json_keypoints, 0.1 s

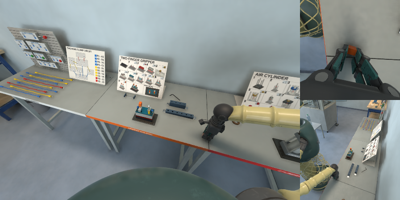R 450 -404 28, 0 -1 -100, 81 -59 1, 21. Base. Head -6 45. Camera 131 -10 706, 70 -7 -71, -11 -99 0
{"arm": {"points": [449.6, -403.0, 148.0, 433.1, -392.2, 27.9, 466.3, -416.6, 28.2]}, "base": [0.0, 0.0, 0.000], "head": [-0.106, 0.790]}

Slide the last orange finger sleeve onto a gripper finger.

{"arm": {"points": [449.8, -403.6, 151.6, 437.5, -396.0, 31.5, 462.1, -414.0, 31.7]}}
